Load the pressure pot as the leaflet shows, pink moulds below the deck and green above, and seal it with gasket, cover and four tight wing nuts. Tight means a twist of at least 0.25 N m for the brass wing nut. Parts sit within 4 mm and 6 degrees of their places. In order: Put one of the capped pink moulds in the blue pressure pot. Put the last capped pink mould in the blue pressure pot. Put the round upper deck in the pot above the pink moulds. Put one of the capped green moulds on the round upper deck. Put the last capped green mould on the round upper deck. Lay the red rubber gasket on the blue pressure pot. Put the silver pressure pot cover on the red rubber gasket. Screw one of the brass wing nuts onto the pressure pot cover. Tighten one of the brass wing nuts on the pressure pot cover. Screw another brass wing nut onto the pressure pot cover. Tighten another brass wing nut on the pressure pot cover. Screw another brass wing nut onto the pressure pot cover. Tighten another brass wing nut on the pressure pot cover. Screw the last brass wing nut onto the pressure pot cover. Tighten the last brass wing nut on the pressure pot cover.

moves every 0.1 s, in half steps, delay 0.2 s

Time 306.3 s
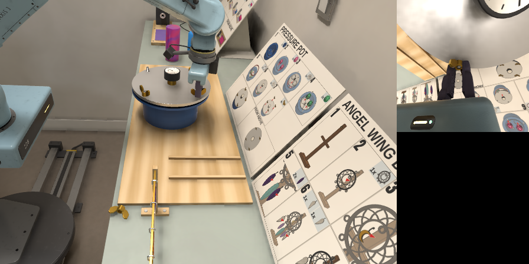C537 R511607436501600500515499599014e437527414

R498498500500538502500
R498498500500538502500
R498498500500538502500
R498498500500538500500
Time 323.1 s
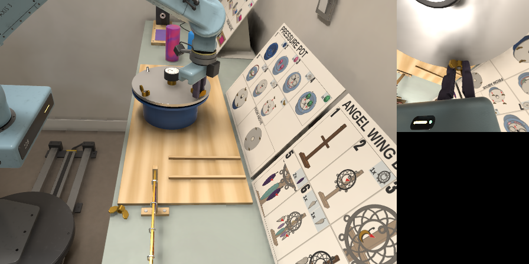C537 R511608435501600501555499584013e437527417

R500498498500538500500
R500498500500538500500
R500498500500538500500
R500498498500538500500
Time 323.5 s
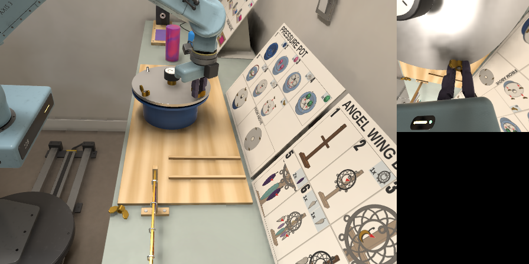C537 R512608435501600500576499565013e437526419

R500498498500536500500e500500502
R500498498500538500500
R500498498500538500500
R500498498500536500500
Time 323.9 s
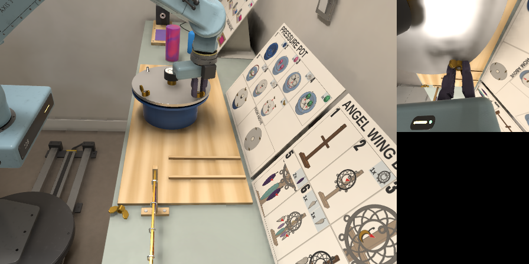C537 R512608435501600500591499541014e437526421

R498498498500538500500
R498498498500538500500
R498498498500538500500
R498498498500536500500
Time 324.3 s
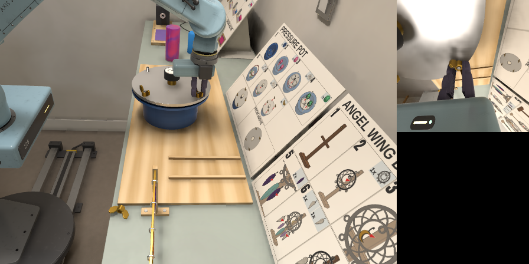C537 R512608434501600500600499510014e437526423

R498498498500536500500
R500498498500538500500
R500498498500538500500
R500498498500538500500
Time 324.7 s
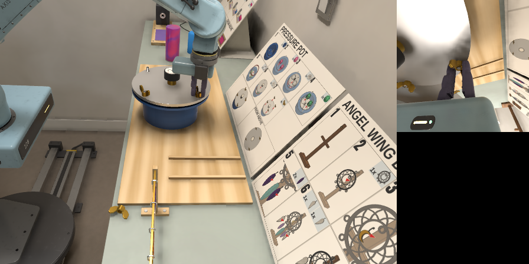C537 R512608434501600500598499482013e437525425

R500498498502538500500
R500498498502538500500
R500498500500536500500e500498504
R500498500500536500500
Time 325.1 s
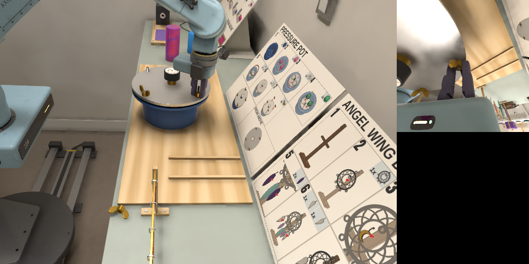C537 R512608433501600499591499458014e437525427

R500498500500538500500
R500496500500538500500
R498498500500538500500
R498498500500538500500
